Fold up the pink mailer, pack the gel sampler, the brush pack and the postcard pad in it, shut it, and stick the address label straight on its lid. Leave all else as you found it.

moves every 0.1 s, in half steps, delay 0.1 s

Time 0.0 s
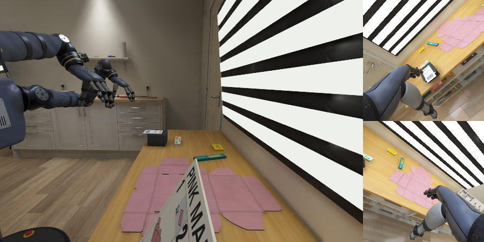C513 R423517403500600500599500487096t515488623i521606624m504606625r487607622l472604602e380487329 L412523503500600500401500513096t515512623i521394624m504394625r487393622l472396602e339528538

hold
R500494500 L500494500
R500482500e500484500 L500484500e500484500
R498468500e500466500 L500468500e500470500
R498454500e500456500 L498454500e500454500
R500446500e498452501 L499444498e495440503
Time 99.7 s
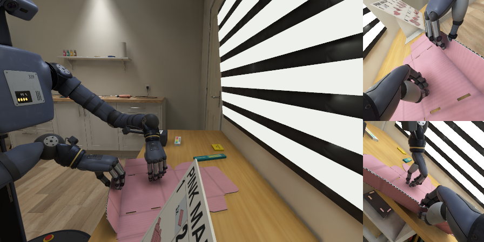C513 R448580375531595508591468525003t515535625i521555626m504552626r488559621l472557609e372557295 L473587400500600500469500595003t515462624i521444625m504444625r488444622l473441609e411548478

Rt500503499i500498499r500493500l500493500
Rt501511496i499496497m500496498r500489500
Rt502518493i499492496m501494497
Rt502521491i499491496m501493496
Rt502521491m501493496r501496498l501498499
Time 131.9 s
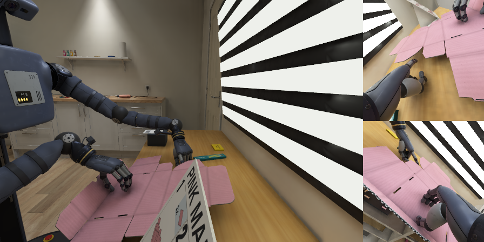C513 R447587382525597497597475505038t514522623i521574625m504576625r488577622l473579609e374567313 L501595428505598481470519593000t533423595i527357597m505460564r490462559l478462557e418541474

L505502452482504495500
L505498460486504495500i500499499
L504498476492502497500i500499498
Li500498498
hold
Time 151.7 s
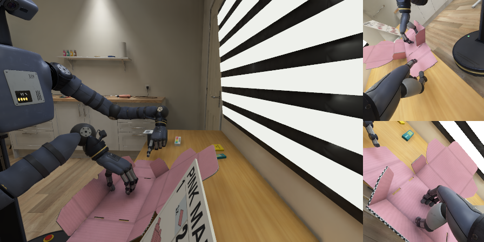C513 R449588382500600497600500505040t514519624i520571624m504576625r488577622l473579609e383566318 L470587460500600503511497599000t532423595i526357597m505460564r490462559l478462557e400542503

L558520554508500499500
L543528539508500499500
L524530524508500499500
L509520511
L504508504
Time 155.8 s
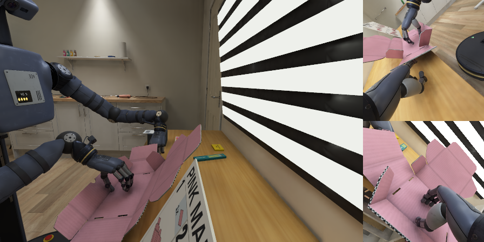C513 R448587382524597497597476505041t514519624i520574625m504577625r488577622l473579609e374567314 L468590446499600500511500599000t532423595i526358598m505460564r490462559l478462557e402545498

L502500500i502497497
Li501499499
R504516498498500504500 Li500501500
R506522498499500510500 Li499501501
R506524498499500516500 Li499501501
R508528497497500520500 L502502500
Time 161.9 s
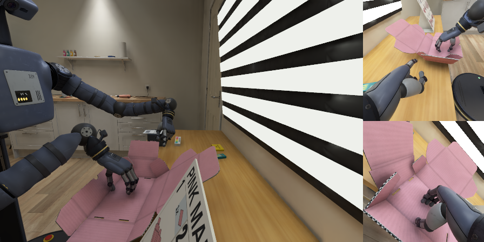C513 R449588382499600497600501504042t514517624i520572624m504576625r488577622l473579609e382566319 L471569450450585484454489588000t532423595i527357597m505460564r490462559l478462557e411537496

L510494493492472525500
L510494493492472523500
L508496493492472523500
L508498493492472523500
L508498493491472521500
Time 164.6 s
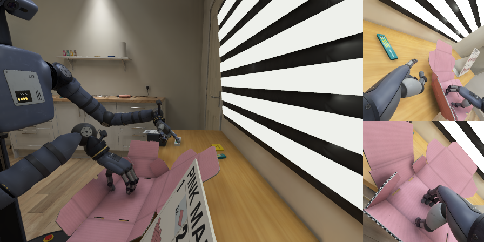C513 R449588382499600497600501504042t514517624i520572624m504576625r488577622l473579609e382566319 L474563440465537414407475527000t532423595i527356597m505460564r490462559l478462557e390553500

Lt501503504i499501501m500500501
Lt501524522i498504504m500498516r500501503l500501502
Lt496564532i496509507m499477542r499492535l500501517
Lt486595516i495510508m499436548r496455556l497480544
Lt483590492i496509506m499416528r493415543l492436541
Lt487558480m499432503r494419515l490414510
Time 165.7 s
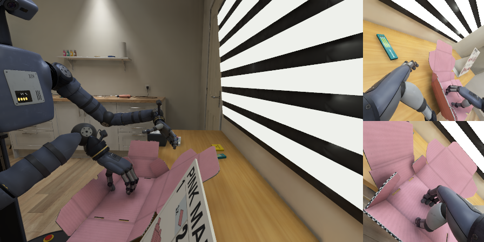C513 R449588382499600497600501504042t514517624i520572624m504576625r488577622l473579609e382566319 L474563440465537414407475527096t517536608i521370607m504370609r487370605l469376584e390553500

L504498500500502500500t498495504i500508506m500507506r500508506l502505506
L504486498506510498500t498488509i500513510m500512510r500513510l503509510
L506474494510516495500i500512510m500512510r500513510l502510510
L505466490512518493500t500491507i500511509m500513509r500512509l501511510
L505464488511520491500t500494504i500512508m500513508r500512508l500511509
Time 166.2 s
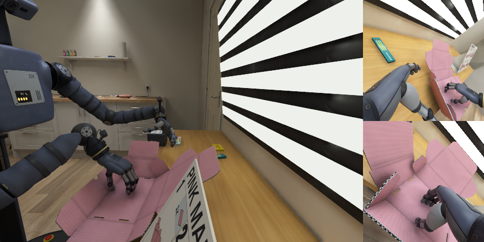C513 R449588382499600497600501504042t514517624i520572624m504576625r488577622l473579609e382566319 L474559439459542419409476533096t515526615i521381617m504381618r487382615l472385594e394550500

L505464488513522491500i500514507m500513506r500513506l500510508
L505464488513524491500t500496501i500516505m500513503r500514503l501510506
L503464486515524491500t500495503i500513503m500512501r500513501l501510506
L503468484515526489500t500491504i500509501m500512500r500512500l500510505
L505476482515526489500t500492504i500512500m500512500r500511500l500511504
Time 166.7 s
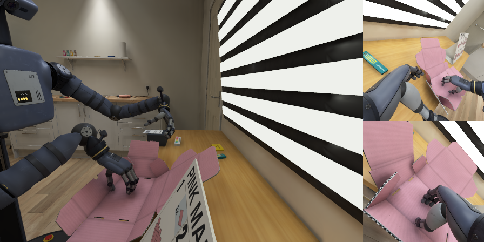C513 R449588382499600497600501504042t514517624i520572624m504576625r488577622l473579609e382566319 L473549436447557437417479551096t515517621i521403626m504403625r487404622l472404606e406541498

L505482482515526489500t500488503i500511500m500512500r500511500l500510503
L503490480513528487500t500490502i500511500m500512500r500511500l500511501
L503496480511530483500t500489501i500512500m500512500r500512500l500512500
L502498476511530481500t500487500i500511500m500512500r500512500l500511500
L500498474509528479500t500488500i500512500m500512500r500512500l500512500
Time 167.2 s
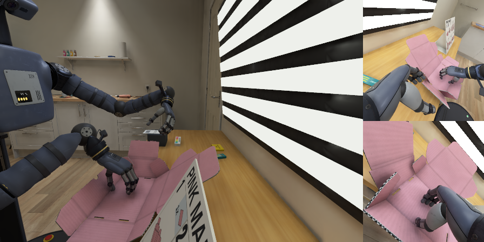C513 R449588382499600497600501504042t514517624i520572624m504576625r488577622l473579609e382566319 L473546432443570457428483568066t515502624i521420626m504420625r487420622l472421609e413536494

L498498474509530479500t500488500i500512500m500512500r500511500l500505500
L498498472509530479500t500488500i500506500m500505500r500506500l500505500
L500498470509530479500t500488500i500505500m500504500r500504500
L498500468509530479500t500488500
L496500468509532479500i500501500m500501500
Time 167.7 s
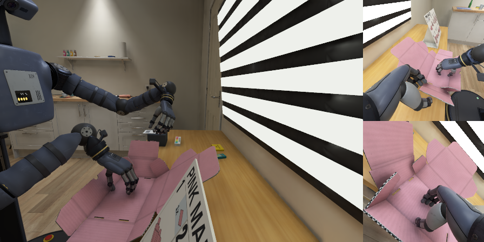C513 R449588382499600497600501504042t514517624i520572624m504576625r488577622l473579609e382566319 L471545425450584481449489585033t515481624i521433626m504433625r487433622l472430609e419532487

L496500468509532479500t501492499i500505499m500503499
L498500468509530479500t500498500i501500500m500501500
L497500464507530479500t500495499i500502499
L495500462507530479500t501483496i500507498m500504499
L493504462506530477500t500499500i500499500m499500500
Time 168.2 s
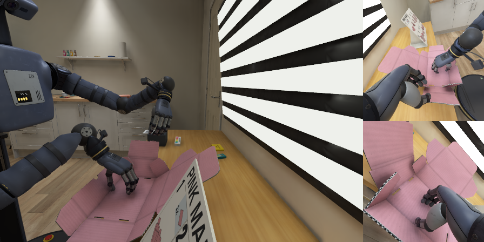C513 R449588382499600497600501504042t514517624i520572624m504576625r488577622l473579609e382566319 L470545418463593498472491595023t515474624i521436625m504434625r488433622l472430609e423529482

L493512460504530478500t500502501m500499500
L495522456500528478500t499508502
L495536452498526478500
L493550452498526478500
L493558456496526478500
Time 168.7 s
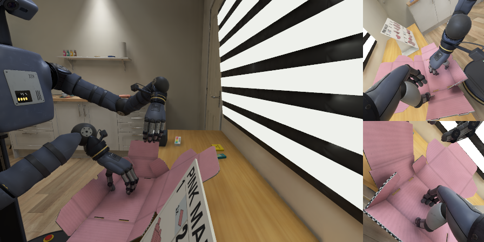C513 R449588382499600497600501504042t514517624i520572624m504576625r488577622l473579609e382566319 L468552405487599507498492600023t515473624i521434625m504434625r487433622l472430609e424532475

L494560466497524480500
L494560478497518486500
L497558486497512490500
L499560492498504496500
L500562496498500500500
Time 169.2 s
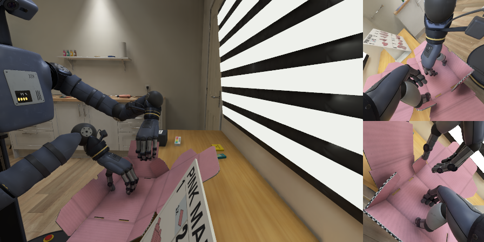C513 R449588382499600497600501504042t514517624i520572624m504576625r488577622l473579609e382566319 L466568399500600506512494599024t515473624i521434625m504434625r487433622l472430609e419539474

L500562496496500500500
L500560496
L500560498
L502548500498500500500
L504528500
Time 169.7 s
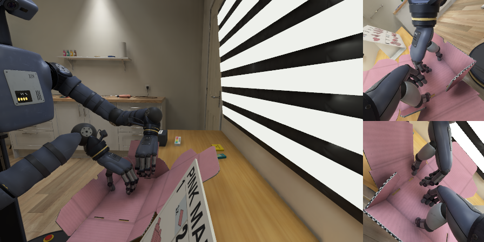C513 R449588382499600497600501504042t514517624i520572624m504576625r488577622l473579609e382566319 L465583399500600504512496599024t515473624i521434625m504434625r487433622l472430609e415545473

hold
hold
hold
L508510499
L514518499498500502500
L516522497496500502500
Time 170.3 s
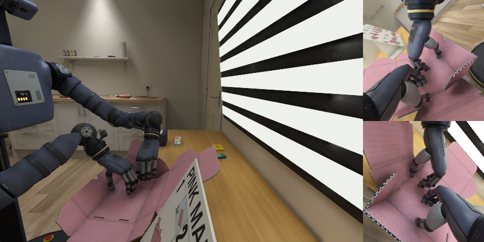C513 R449588382499600497600501504042t514517624i520572624m504576625r488577622l473579609e382566319 L466585398500600503512497599024t515473624i521434625m504434625r487433622l472430609e415545473

L516522497496498500500
L512518497
L508510497498500500500i500499500
hold
L504508500
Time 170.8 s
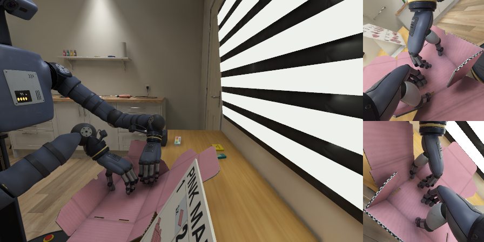C513 R449588382499600497600501504042t514518624i520573624m504577625r488577622l473579609e382566319 L468588398500600500511500599024t516474624i521435625m504434625r488433622l472430609e415546471

hold
Lt499498500
Lt499492499i500502500m500502500
Lt500487497i500505499m500503499
R498528496
R500510496 L504506502t499505501i500498501m500498501
R502488494498502506500 Lm500497501
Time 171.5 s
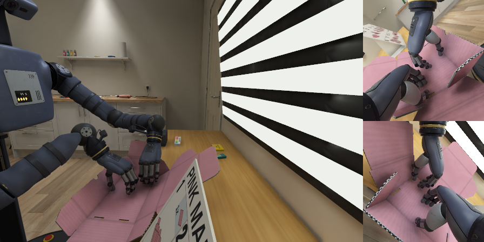C513 R449588382499600497600501505042t514518624i521573624m504577625r488577622l473579609e383566319 L469588397500600500511500599010t516462622i521437624m504437624r488433622l472430609e415546471

R504502500500500500500 Li500495501
hold
R500508502 Li499495501m500498500
hold
Lt500503500
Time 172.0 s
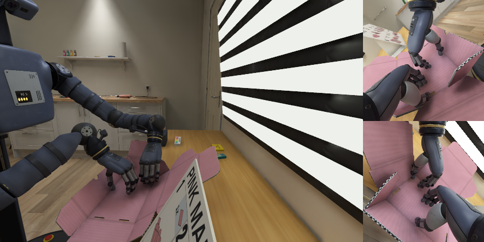C513 R450587382499600497600501505043t515518624i520575625m504577625r488577622l473579609e383566319 L469588398500600500512500599022t515471624i521435625m504433625r488433622l472430609e415546471

R500500500t500499500i501501500 Li500496501
R502478498502502500500i501502500 Li500495501m500501500
R506454496 L500504502t500503501
R505440492502504500500
R503440490504504500500 Lt500502501
R503448486504494500500
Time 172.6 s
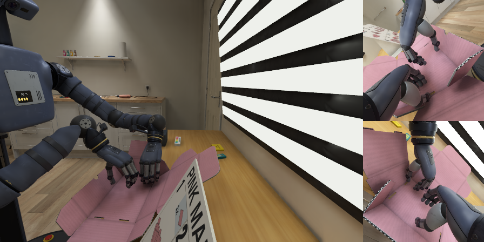C513 R450578381499600499600501502045t515517624i521577625m504577625r488577622l473579609e386565320 L469587398499600500511500599025t515473624i521433625m504434625r488433622l472430609e415546471

R501458480502482500500
R500464474500472500500 L500504500
R498466468500466500500
R493468462500464498500 Li501499500
R491474459500462498500
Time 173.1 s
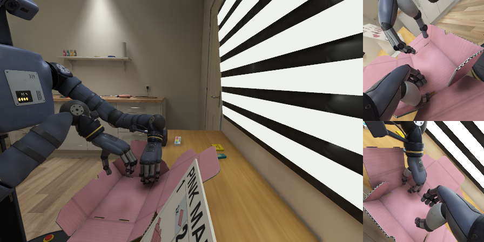C513 R450566374500600500597500524045t515517624i521577625m504577625r488577622l473579609e388559309 L469587398500600500511500599025t515473625i521432626m504434625r488433622l472430609e415546471

R489484457500462500500 L498502500
R489492457500462500500
R485498459500462500500 Li500501500
R483500459500462500500 L500504502t500501500i499502500
R479502459500462500500 Li499503500
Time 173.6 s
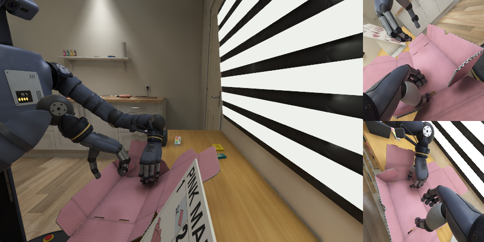C513 R446563363501600500582499557045t515517624i521577625m504577625r488577622l473579609e381551293 L469587398500600500511500599026t515474625i522431626m504434625r488433622l472430609e415546471

R475504460500462498500
R469506460500462500500 L500502502
R467506462500464500500
R467508464500466500500 L500504502i500502499
R467508464500468500500 Lt500500499
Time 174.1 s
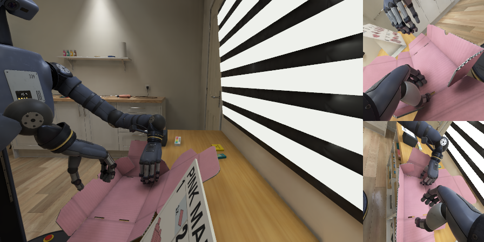C513 R439564353502600500560499580045t515517624i521577625m504577625r488577622l473579609e372543281 L469587398499600500511500599025t515474625i521433626m504434625r488433622l472430609e415546471

R465508466500470500500 L500502500
R466510468500470500500 L500502500i500499500
R468510472500474500500
R474508476500478500500 L500502500t500499501
R485506485500486500500 Li501498501
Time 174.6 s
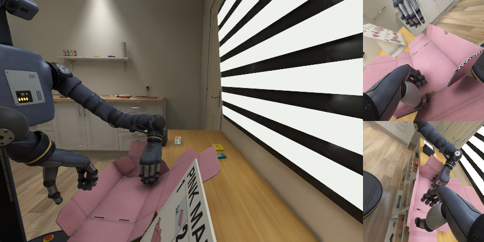C513 R430566345503600501536498593045t515517624i521577625m504577625r488577622l473579609e362533273 L469588398500600500511500599024t515474624i521435625m504434625r488433622l472430609e415546471

R496502494
hold
R500500500
Li499500500
L500502502
L503502510
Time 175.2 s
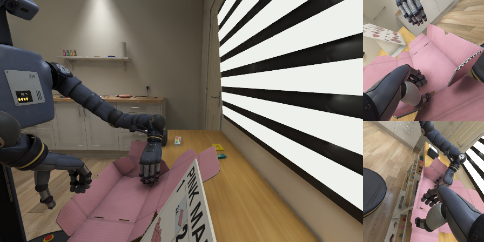C513 R428567343503600501530498595045t515517624i521577625m504577625r488577622l473579609e360531271 L469587398500600500511500599024t515473625i521433626m504434625r488433622l472430609e415546471

L507502518500502500500
L512502525t500501500
L512502529500502500500
L512502533500504500500t500502500
L515502535
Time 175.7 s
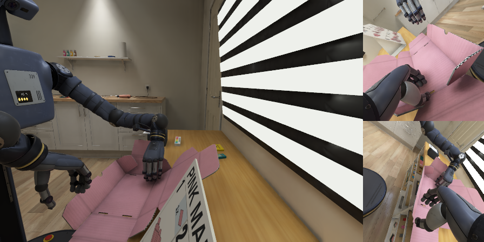C513 R428567343503600501530498595045t515517624i521577625m504577625r488577622l473579609e360531271 L471587403500600500513500599022t515471624i521433625m504434625r488433622l472430609e415545473

L515502537500502500500t500503500i501500500
L515502537500504500500t500504500
L515500537
L515500535502502500500t500504501
L514502533500502500500
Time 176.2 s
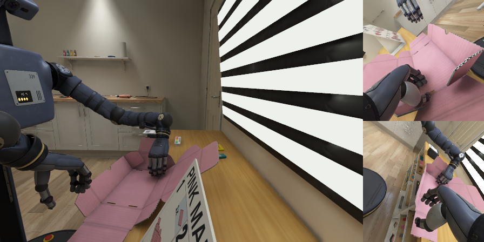C513 R428567343503600501530498595045t515517624i521577625m504577625r488577622l473579609e360531271 L475587413499600500516500599023t515472624i521434625m504434625r488433622l472430609e416543476

L512502529500504500500
L510502527
L510502523
L507502516
Li499500500
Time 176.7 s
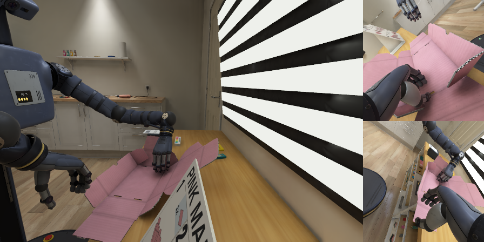C513 R428567343503600501530498595045t515517624i521577625m504577625r488577622l473579609e360531271 L478587420499600500518500598024t515473624i521434625m504434625r488433622l472430609e417541478

Lt499503501
hold
L500500500t499508500i500495500m500495500r500495500l500496500
L494496494500502498500t499518500i500486500m500487500r500488500l500488500
L485490489500504498500t500521499i500486500m500486500r500488500l501489500
L479488483t501511500r500490500l501491500
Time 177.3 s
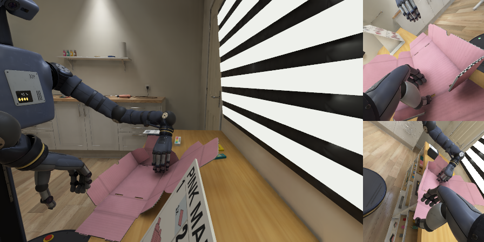C513 R428567343503600501530498595045t515517624i521577625m504577625r488577622l473579609e360531271 L477587419500600500519500598049t514487625i521423626m504423625r487423622l472421610e416542479

L475492482500502500500t501502500l500496500
L470498480t500496500
L466500480
L469500482t500498500
L471504484
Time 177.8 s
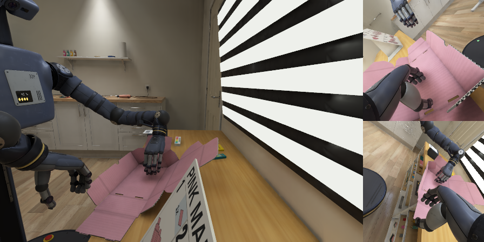C513 R428567343503600501530498595045t515517624i521577625m504577625r488577622l473579609e360531271 L470586414500600500520500598054t515488624i521419625m504419625r487419622l472417610e413544480

L477508488
L483510489
L490508495
hold
hold
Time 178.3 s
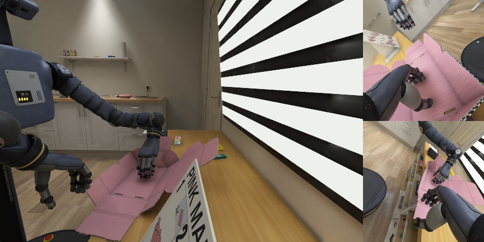C513 R428567343503600501530498595045t515517624i521577625m504577625r488577622l473579609e360531271 L465587412500600500520500598053t515487624i521419625m504419625r487419622l472417610e411547481

hold
hold
L500498500
L498496500
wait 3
L500504500
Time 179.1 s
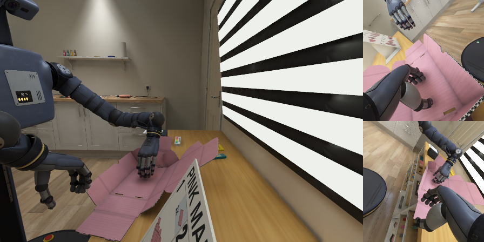C513 R428567343503600501530498595045t515517624i521577625m504577625r488577622l473579609e360531271 L465587412500600500520500598053t515487624i521419625m504419625r487419622l472417610e411547481

L500508500
L500512500
L500516500
L500520500
L500524502i500499500
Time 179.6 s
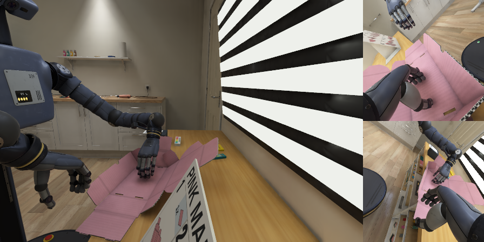C513 R428567343503600501530498595045t515517624i521577625m504577625r488577622l473579609e360531271 L465588411501600500520500598053t515488624i521420625m504419625r487419622l472417610e411547481

L500526502
Lt500498500
L500528504i500498501
Li500497501m499499501
Lt500497500
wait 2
Rt505502501i500503500m500501501 Li500496501
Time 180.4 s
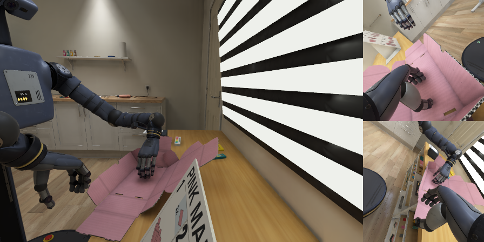C513 R428567343503600501530498595045t515517624i521577625m504577625r488577622l473579609e360531271 L465588411501600499520501598053t515489624i521420625m504419625r487419622l472417610e411547481

Rt529517498i501519499m500511502r500505500l500501500 Lt499496501
Rt549539486i503541491m500539500r498524500l497509499
Rt548558468i505557476m500561488r497543493l492525492
Rt521566456i504546474m501560477r496555480l490534483 Li500496500
Rt493554460i502522484m501538477r497542478l492529482
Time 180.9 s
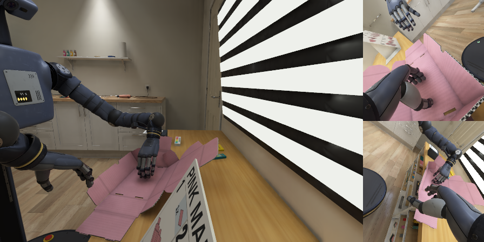C513 R428567343503600501530498595050t570561605i525627612m504626622r485610620l468596605e360531271 L465587411501600500520500598053t515488625i521420626m504419626r487419622l472417610e411547481

Rt483531478i501507493r498524483l495520484 Li500495500
Rt487511493i501500500m500503497r499508493 Lt499496499
Rt496497506i501493507m500476517r500492506l499503497
Rt494488513i502485513m500419518r503450522l501482513
Rt487482517i502475518m501393479r506405500l510437513 Li500495500
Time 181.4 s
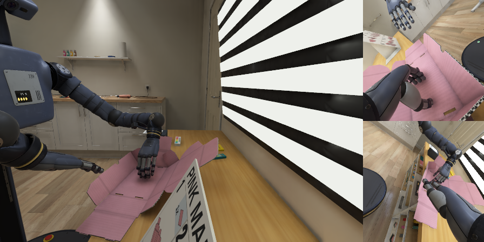C513 R428567343503600501530498595021t556601579i527637604m505638615r483637605l461621587e360531271 L465588411501600499520500598053t515488624i521420625m504419625r487419622l472417610e411547481

Rt479481513i502480513m501418442r507408453l517418481
Ri501486507r505445442l514438457 Lt498496500m501500500
Rt489493503i500492503l509477456
Rt495497500m500501493l503498480
Rt499498501r500501494 Lm500501500
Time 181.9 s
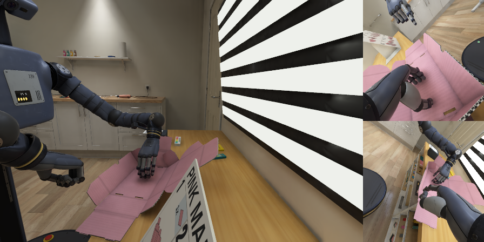C513 R428567343503600501530498595000t533580595i529610621m505540565r490536563l478537557e360531271 L465588411501600499520500598054t515488624i521419625m504418625r487419622l472417610e411547481

Ri494512495l501500499 Lm500501501
Ri496517491
Ri497516491 Li499495501
Ri501512492 Lm500502501
Ri501512490
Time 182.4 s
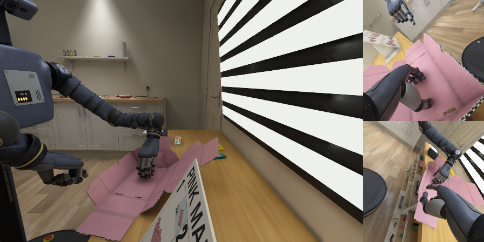C513 R428567343503600501530498595000t533578595i525627612m505540564r490537559l479537556e360531271 L465588411501600499520501598053t515488624i521420625m504419625r487419622l472417610e411547481

Ri501509491
Ri501507493
Ri501508491 Lt498495500
Li499494500
Ri500504496
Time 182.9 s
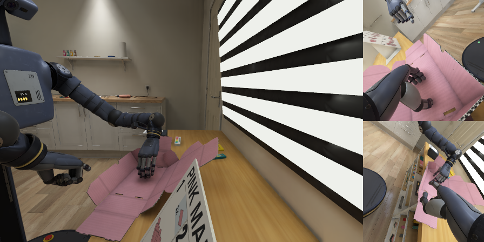C513 R428567343503600501530498595000t533578595i527641599m505540564r490537559l479537556e360531271 L465588411501600499520501598053t515488624i521420626m504419626r487419622l472417610e410547481

Ri500501499 Lt498495501
hold
Li500495500
Lt497495500
Lt499494499i501500500m500502500
R506504500 Lt500490499i501504500
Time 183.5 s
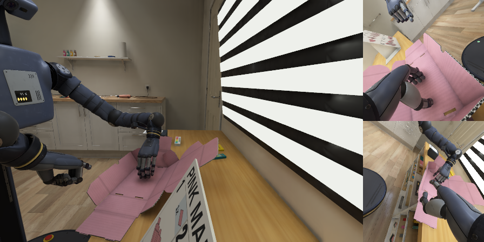C513 R428567343503600501530498595000t533578595i527643597m505540564r490537559l479537556e360531271 L465587411501600500520500598055t515488625i520416626m504419625r487419622l472417610e411547481

R508506499 Lt500484497i500507499m500504499
L498530502t500484498
Lt500485498
Lt500491499i500507500m500500501
R502502500 Lt500495500i500505501m500498501
R494514498500496502500 Lt500497500
